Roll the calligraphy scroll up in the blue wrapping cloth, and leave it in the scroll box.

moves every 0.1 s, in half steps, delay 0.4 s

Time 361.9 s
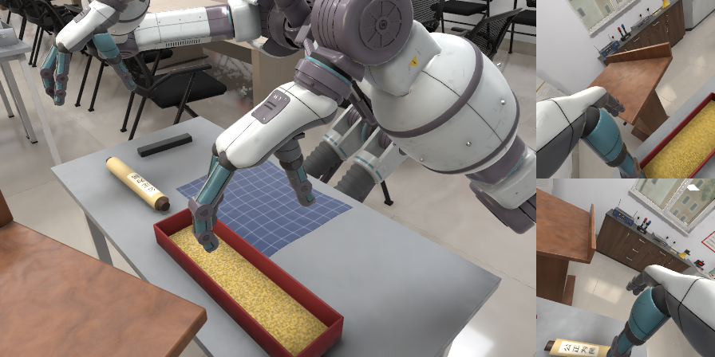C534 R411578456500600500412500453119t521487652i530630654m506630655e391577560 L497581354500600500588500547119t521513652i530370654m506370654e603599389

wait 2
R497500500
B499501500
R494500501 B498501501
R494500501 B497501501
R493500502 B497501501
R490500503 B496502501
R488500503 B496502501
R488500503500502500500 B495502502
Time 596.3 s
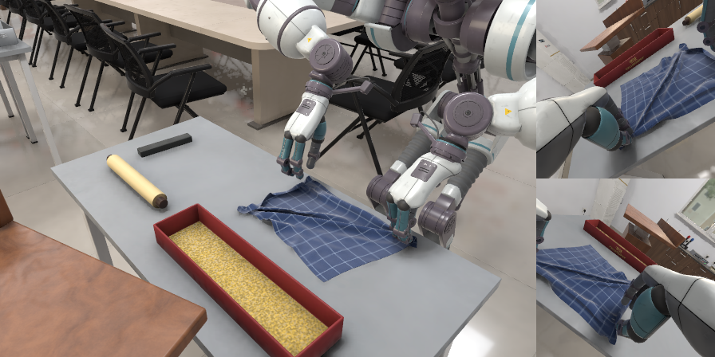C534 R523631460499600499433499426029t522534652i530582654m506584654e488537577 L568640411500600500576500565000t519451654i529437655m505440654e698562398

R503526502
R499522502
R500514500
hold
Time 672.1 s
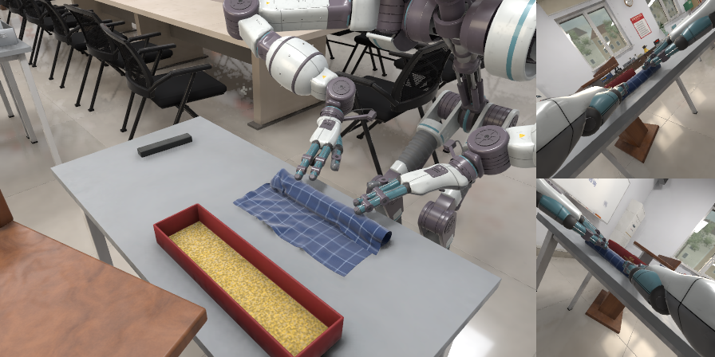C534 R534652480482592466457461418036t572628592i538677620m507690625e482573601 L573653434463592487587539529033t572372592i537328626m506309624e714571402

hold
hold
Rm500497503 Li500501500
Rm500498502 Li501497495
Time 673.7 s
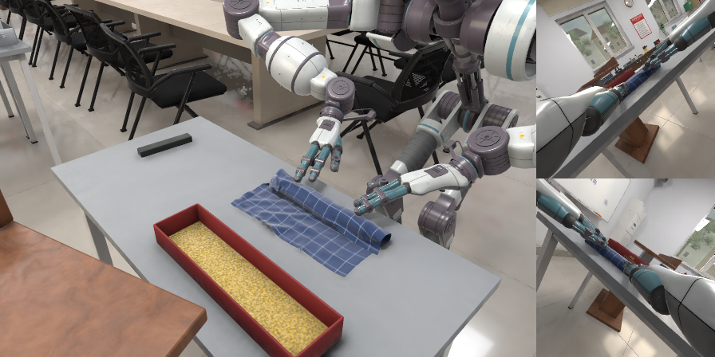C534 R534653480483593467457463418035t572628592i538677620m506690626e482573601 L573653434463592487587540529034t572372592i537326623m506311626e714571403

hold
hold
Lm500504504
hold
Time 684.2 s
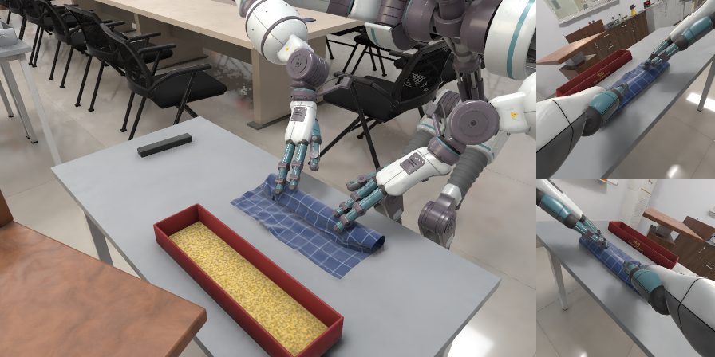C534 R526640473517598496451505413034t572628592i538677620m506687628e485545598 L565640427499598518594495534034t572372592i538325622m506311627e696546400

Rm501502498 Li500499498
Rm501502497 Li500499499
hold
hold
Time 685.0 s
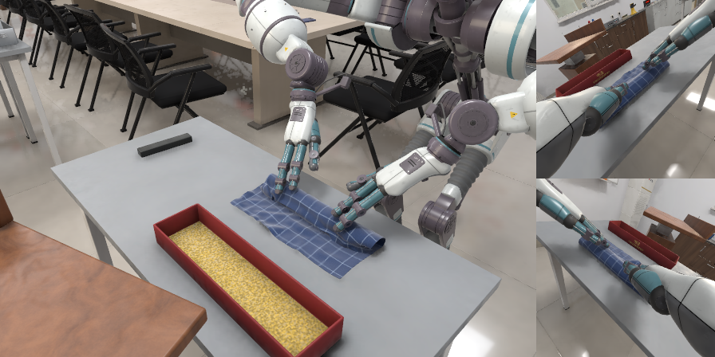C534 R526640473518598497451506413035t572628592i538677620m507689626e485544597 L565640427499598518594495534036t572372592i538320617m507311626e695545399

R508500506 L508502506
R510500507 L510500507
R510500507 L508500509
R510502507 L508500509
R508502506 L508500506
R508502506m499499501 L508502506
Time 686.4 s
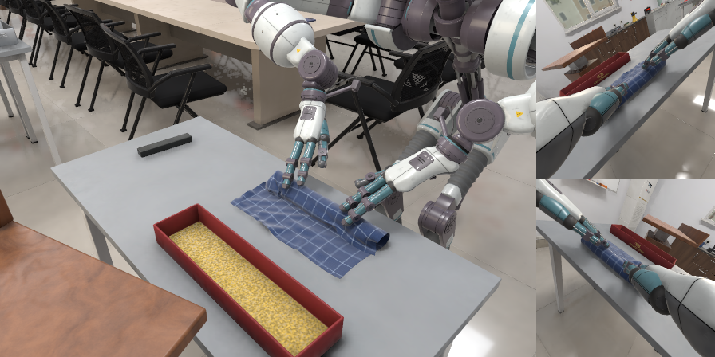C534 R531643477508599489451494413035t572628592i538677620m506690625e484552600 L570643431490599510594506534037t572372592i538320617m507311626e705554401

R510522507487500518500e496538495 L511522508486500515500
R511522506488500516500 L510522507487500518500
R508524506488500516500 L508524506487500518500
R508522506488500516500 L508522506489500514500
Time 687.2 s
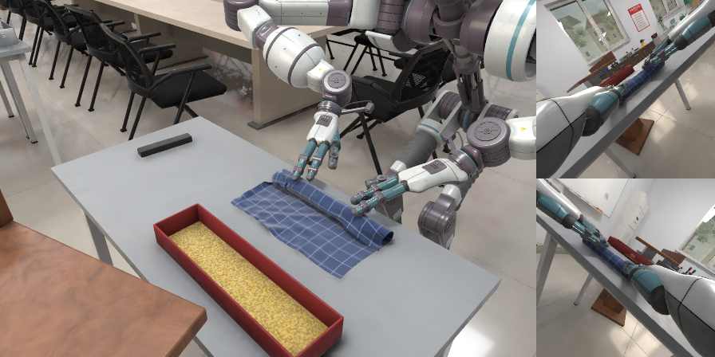C534 R534651480485594469456466417036t572628592i538677620m507690625e482570601 L573651434467594490589535530037t572372592i538320617m507310625e714569402

R498502499 L498502499
R493504492m500498501 L492504494
R487504488 L486504489m499502502
R482504487e501492496 L482504487
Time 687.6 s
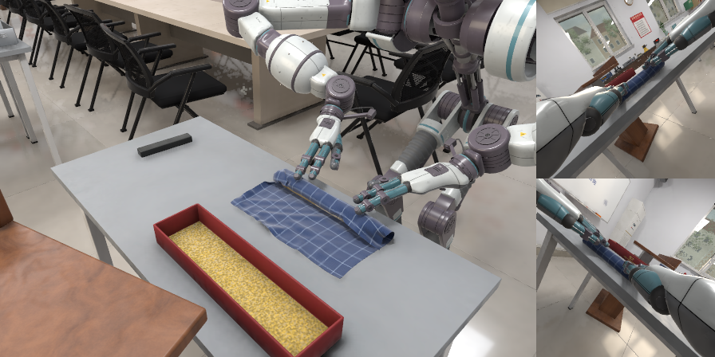C534 R534652480483593467457463418036t572628592i538677620m506691625e482571601 L573652434464592488588538529037t572372592i538320617m507310625e714570403

R482504487m501498502e501490496 L482504487
R484504488m501497503e500494497 L484504488
R486502489e500496497 L485502486
R487500488m500498503e500496497 L485498486
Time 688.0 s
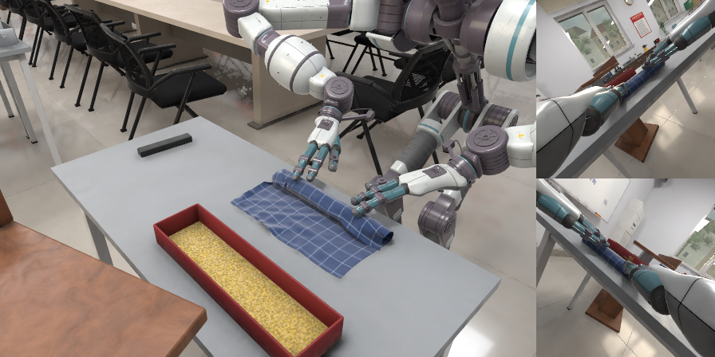C534 R532652478482593467457462418036t572628592i538677620m506690624e482571600 L571652433464592488588538529037t572372592i538320617m506310625e713570402

R484498485i499499501e501494496 L482496487m501501502
R482500487e501492496 L482498487m501500500
R482500487i499498502m500501499 L484500485m500499499
R485500486 L485500486m500499499
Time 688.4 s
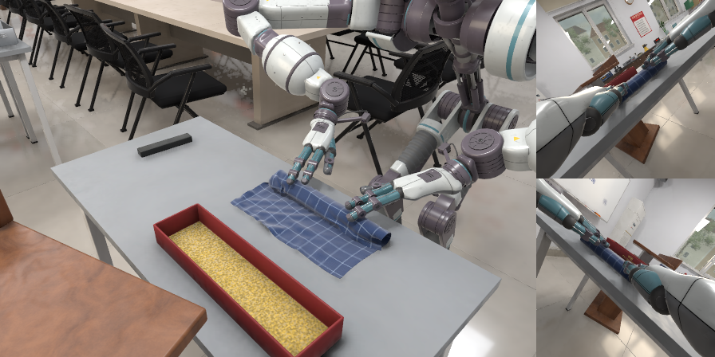C534 R529652475482593467457462418035t572628592i538678618m507689626e482570600 L568653430464592488588538529036t572372592i538320616m506311626e709569401

R484500485i500498502 L484502488
R484502485m500501499 L484502488
R484504485 L484502488
R484504488e500494493 L484502485e490504497
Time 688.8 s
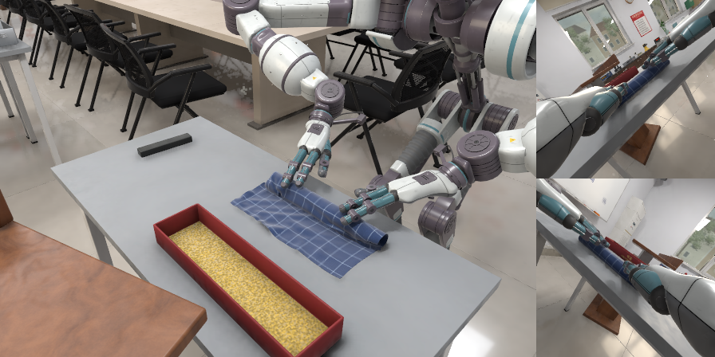C534 R525652472483593467457463418035t572628592i537678619m506689627e482569599 L564652427464593488588538529037t572372592i538320616m506310626e705567400

R486504489e499492492 L484504485
R487506488i500498502e499496492 L485504486
R484506488i501500500 L484504488
R482504487 L482502487
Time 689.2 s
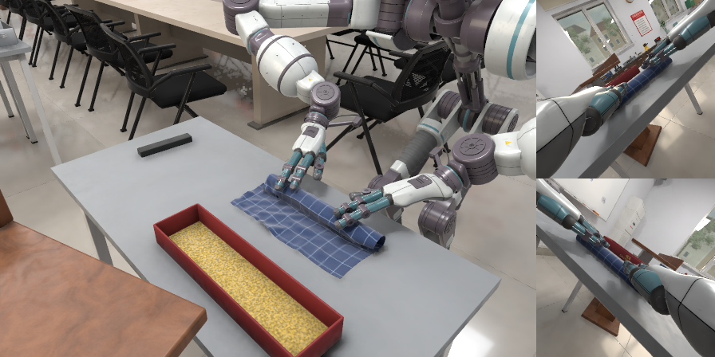C534 R522652469483593467457463418035t572628592i537677619m506690626e482568598 L561653424464593488588538529037t572372592i538320616m506310626e703567399

R486508489i500501499 L485508486
R486506489 L485508486
R486506489 L486508489
R484506488 L487506490
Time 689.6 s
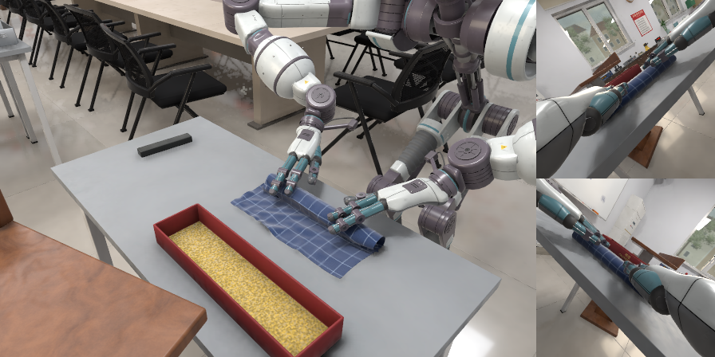C534 R519654466483593467457463418035t572628592i538677620m506690626e482568597 L557654421464593488588538529037t572372592i538320616m506310626e700568398

R484506488e500498493 L487508488
R484508488e500498493 L487510488i500501501
R486508489e500500493 L488512489
R490506493 L492510491500500497500i500503502
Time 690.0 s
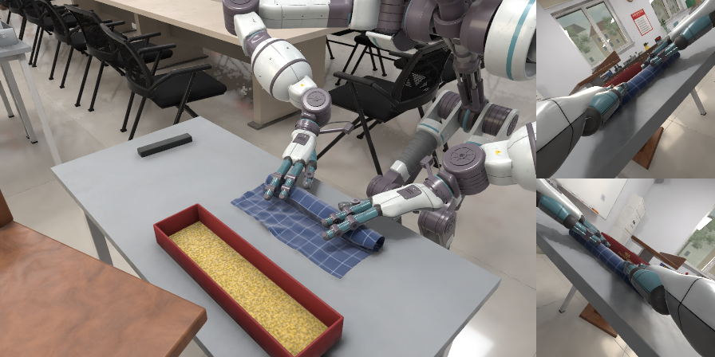C534 R515655464483593467457463418035t572628592i538677619m506690626e482569596 L554655418464592488588538529037t572372592i538320616m506310626e697568397

Li500505504
Lt498499501i500505504
Ri500499502 Li500503503
R500502500 Li500503503
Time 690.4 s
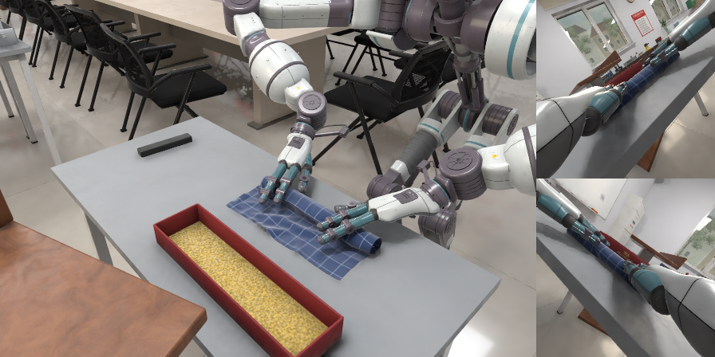C534 R513656462483593467457462418036t573628591i538678618m506690626e482569595 L552656416463592488588539529037t573372591i538320616m506310626e695568397

R500496500t499501501 L498498499i500503504
R498490499 L498490499
R498484499i500498502 L498484499i500501502
R500478500 L500480500i500498499
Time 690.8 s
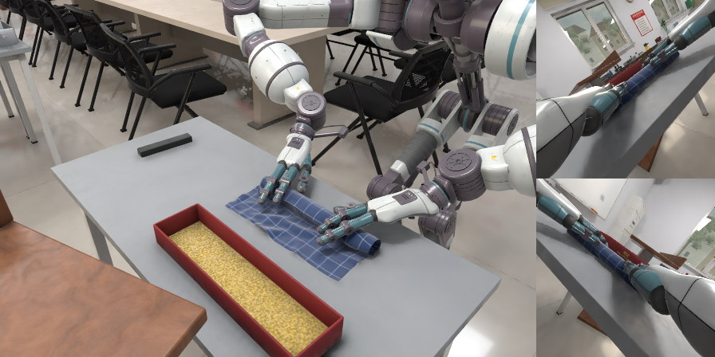C534 R513656462482593466457462418036t573628591i538679618m506690626e482569595 L552656416463592488588539529034t573372591i538325620m506310626e694568397

R503476502t500500499i500500499 L505476504i500496497
R506476505t501500500i500501499e500480503 L508474506t500501500i500497497
R512478511t500500499e501482506 L513478512t501500500
R519480517t500500501e501488508 L519480517t501500500
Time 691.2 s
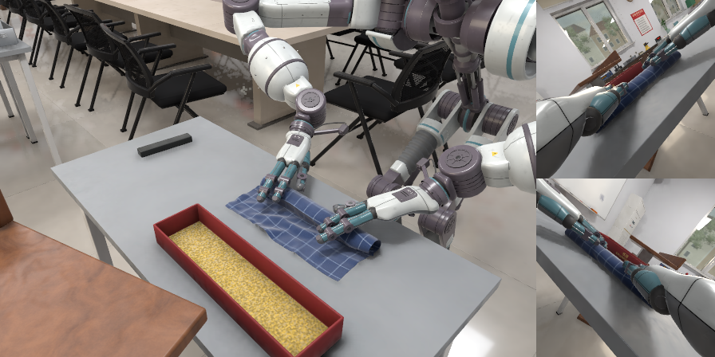C534 R512653461483593467457463418035t572628592i538676621m506690626e482568595 L551654416464593488588538529033t572372592i538327623m506310626e694567397

R525484519t499500500e500492510 L523486520
R527490521e501496508 L524490521
R525498519e501502506 L524498521t501500500
R523504520e501506506 L524502521
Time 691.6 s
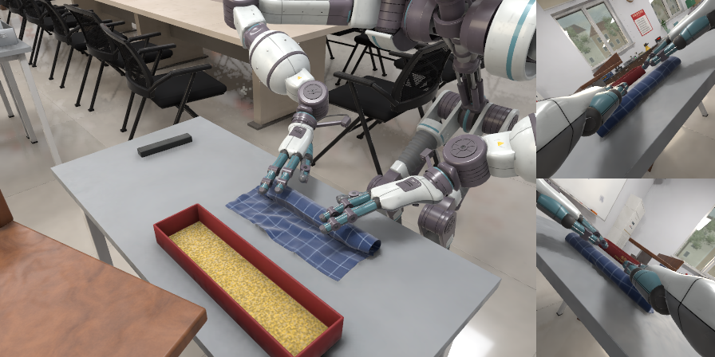C534 R515648464483593467457463418035t573628592i538677620m506690626e482564597 L554648418464593488588538529035t573372592i538323620m506310626e698564398

R523510520t501500500e499508504 L521506519t501500500
R522506517 L518504516t498499500
R518510516 L518510513t499500500
R513508512 L515508514
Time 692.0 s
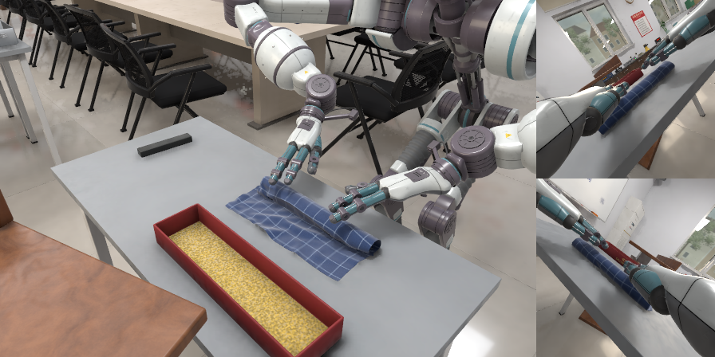C534 R520647468483593467457463418035t572628592i538677620m506690626e482564599 L560647423464593488588538529036t576373592i538323620m506310626e703565399

R510510510 L512510511t499500500
R508510506 L508510506t498499500
R505508504 L503508502
hold
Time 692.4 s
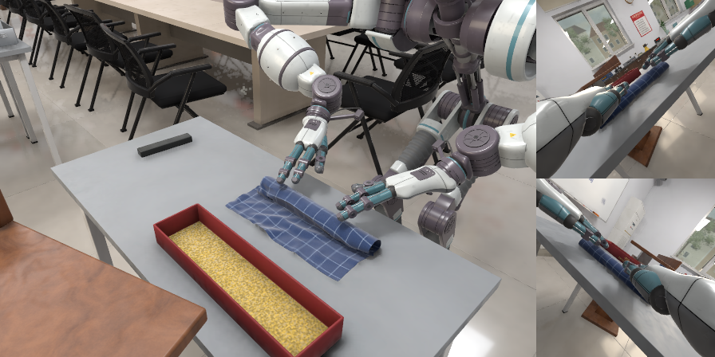C534 R524648471483593467457463418035t573628592i538677620m506690626e482566599 L563649426464593488588538529035t574373592i538323620m506310626e706566400

hold
hold
hold
R501506498 L500506500
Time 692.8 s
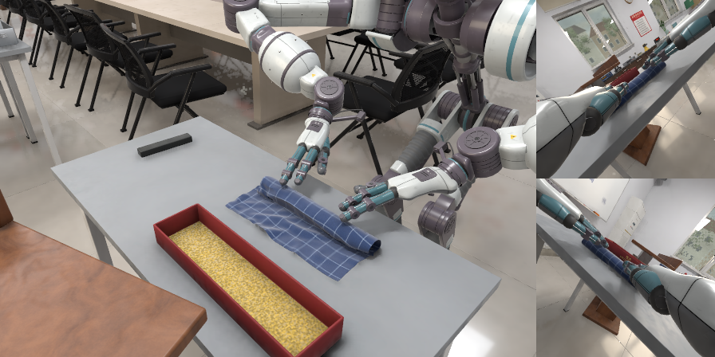C534 R525650473483593467457463418035t573628592i538677620m506690626e482568600 L564650427464593488588538529035t573372592i538323620m506310626e706567400

R500512500 L500512500
R500512500e501502496 L500512500
R500508500 L500508500
hold
L501504498
R494502495m500498502 L493502492m500503503
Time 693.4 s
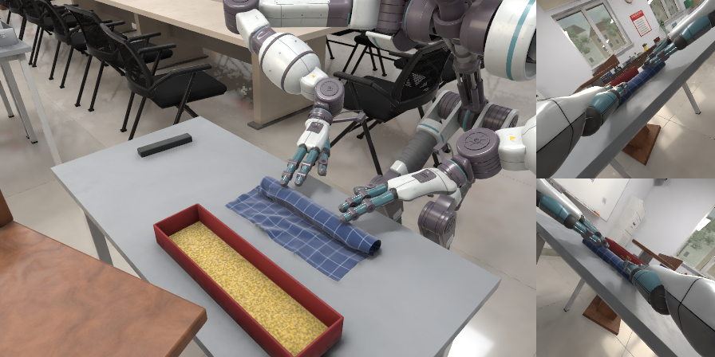C534 R526652473483593467457463418035t573628592i538677620m507690625e482568599 L564652427464593488588538529035t573372592i538323620m506309625e706568400

R486504489m500498503 L487504488m500503503
R484504488m500498503 L485504486m500503503
R484504488m499497504 L487504488m500504504
R484504488m499496505 L486504489
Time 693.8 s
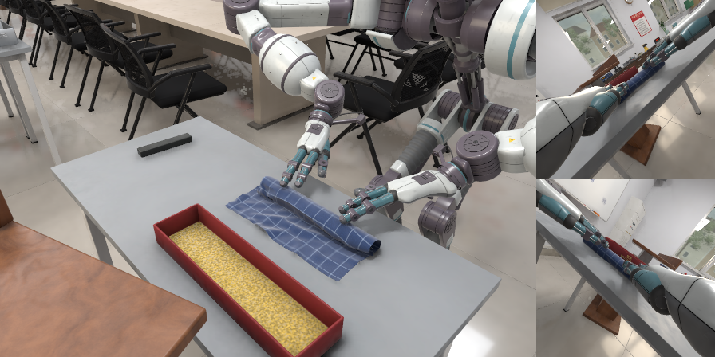C534 R526652473482593467457462418036t573628592i538677620m506691624e482569599 L564652427464592488588538529036t573372592i538323620m506308624e706568400

R485504486m499495505e499492492 L486504489
R487502488 L486504489m499503504
R484502488 L485504486
R484502488m500497503 L485502486
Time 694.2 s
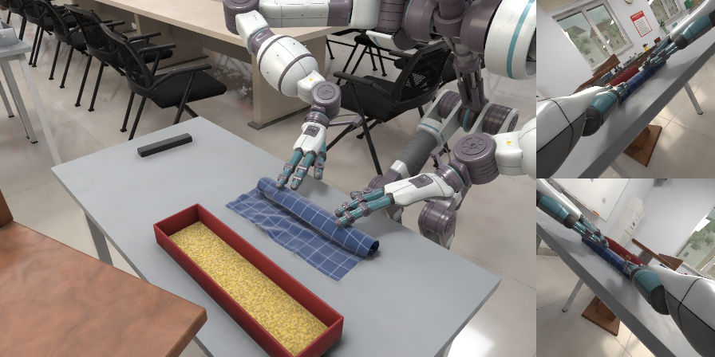C534 R522652470482593467457462418036t573628592i538677620m506692624e482569599 L561653424464592487588538529035t573372592i538323620m507310624e703567399

R484502488 L486502489m500502502
R486502489i499498502 L486502489
R484502488i499497503 L486502489i499502503
R484500488m500501499e500490490 L487502488i500503504m500498498
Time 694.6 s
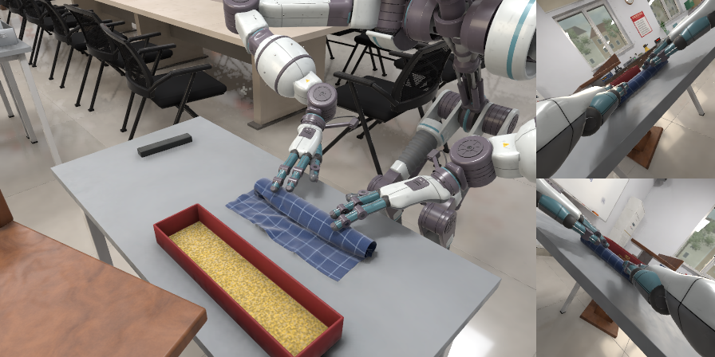C534 R520652468482592466457462418035t573628592i538678618m506689626e482568598 L559652422463592488588539528035t573372592i538322618m506311626e701567398

R487502488m500502498e500490490 L487504488
R487502488i499497503e500494490 L484504488i500504504m500498498
R487504488i500497504e499496492 L484504488
R486506489i500497504m500501499e500498493 L486506489
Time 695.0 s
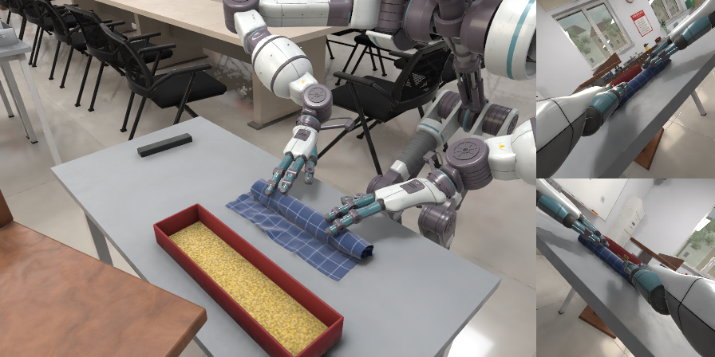C534 R516652465482593467457462418034t573628592i538679618m506687628e482568597 L556652419464592488588538529034t573372592i538321617m506313628e698566398

R487504488e500498493 L484504488i500504504
R487506488e500498490 L484506488
R487508488 L487508488i500502503
R486506489 L487506488i500504505
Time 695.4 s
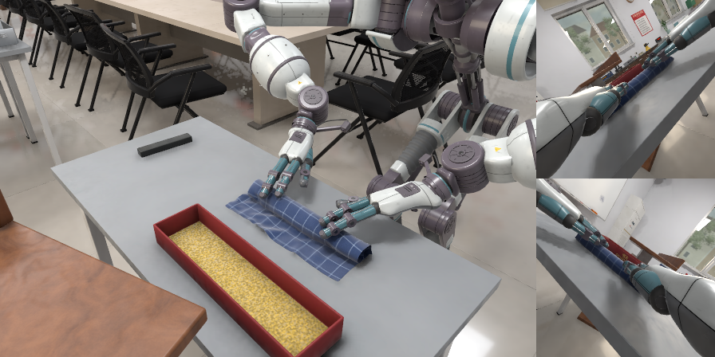C534 R513653462482593467457462418035t573628592i537679618m506689626e482566595 L552653417464592488588538529035t573372592i537322618m506311626e695566397

R486508489 L488506489i500503504
R486508489i500496504 L487508490
R488508489 L487510490
R487510490 L486512489
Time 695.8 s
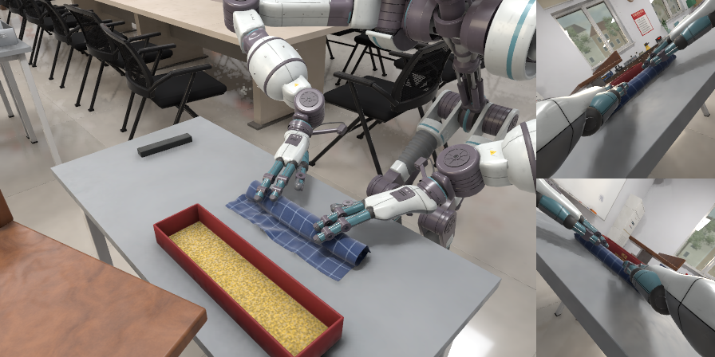C534 R511653460482593466457462418035t573628592i537678619m506689626e482567594 L549653414464592488588538529035t573372592i537322619m506311626e692565396

R486512489 L487512488i501504504
R487512488e500496487 L487512490
R488512489e500496487 L487512490
R487512490i500496505e500498490 L488512489i501504505
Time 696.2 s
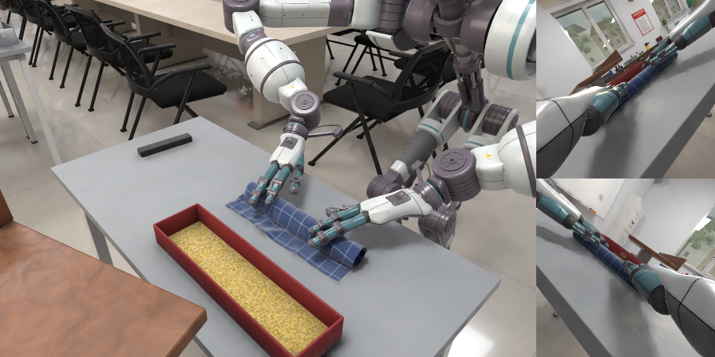C534 R508654457482593466457462418035t573628592i537677619m506689626e482567593 L546654412463592488588539529035t573372592i537322619m506311626e689566396

R488512493e500500493 L488512489i501505506
R491512496e500498493 L490510493i501505506
Ri500496505
Ri500495506 L500510500
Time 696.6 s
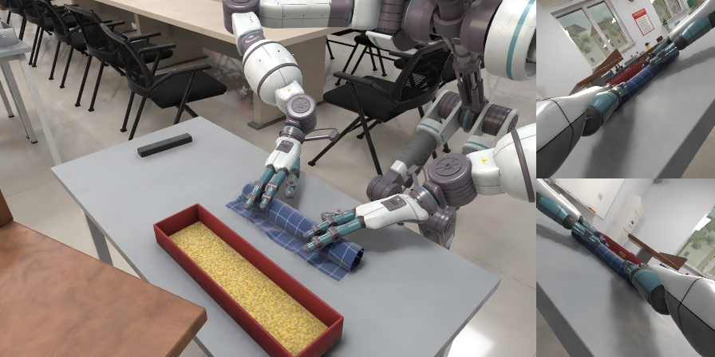C534 R505655455482592466457462418035t573628592i537677619m506689626e482568591 L544655410463592488587539529035t573372592i537322618m506311626e687566396

Li500505506
hold
hold
hold
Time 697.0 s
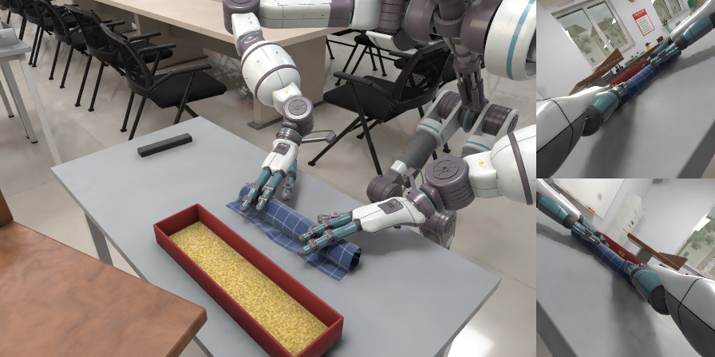C534 R503655454482592466457461418036t573628592i537679618m506689626e482568591 L542655408463592488587539529035t573372592i538322619m506311626e686566395

Ri501494507
hold
hold
hold
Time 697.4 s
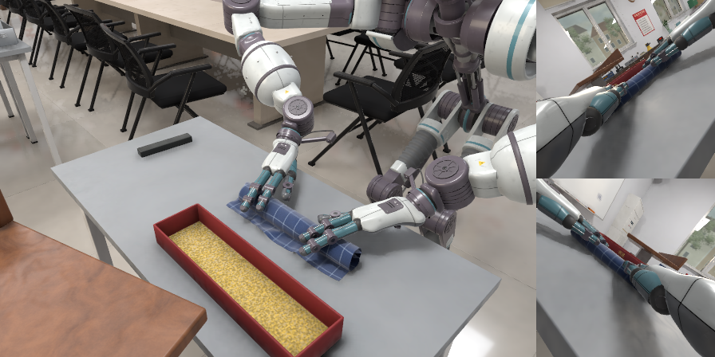C534 R503655454482592466457461419036t573628592i537678618m506689626e482568591 L542655408463592488587539529035t573372592i538322619m506311626e686566395

Li500506507
hold
Ri500494506
Li499506506
